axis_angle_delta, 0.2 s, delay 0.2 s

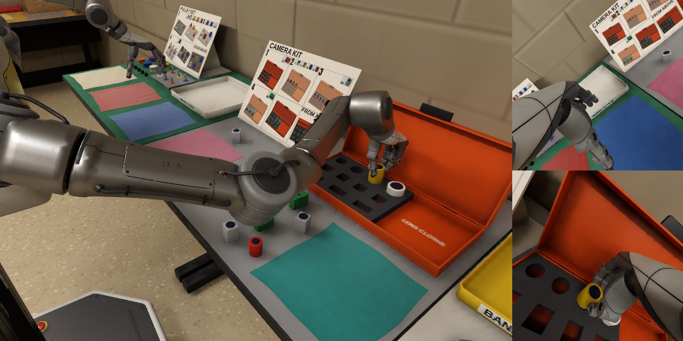R 869 -273 64, 0 0 -100, 100 5 0, 29, tips 14 24 134, 26 71 136, 7 68 135, -11 46 60. L 493 485 179, 0 0 -100, -100 0 0, 104, tips 9 10 133, 25 -112 135, 6 -113 135, -11 -113 131. Base. Camera 174 -764 585, 44 71 -56, 85 -53 0

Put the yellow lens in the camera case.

right position: 0.1 0.1 -0.9; rotation: 0.06 -1.00 -0.01 0.1; gripper: 1.5; thumb: 0.1 1.4 -0.3; index: -0.1 -0.9 -0.2; middle: 0.0 -0.4 -0.1; ring: 0.0 0.0 0.0
left position: 0.0 0.0 0.0; rotation: 0.45 0.02 0.89 0.1
base: 0.0 0.0 0.0
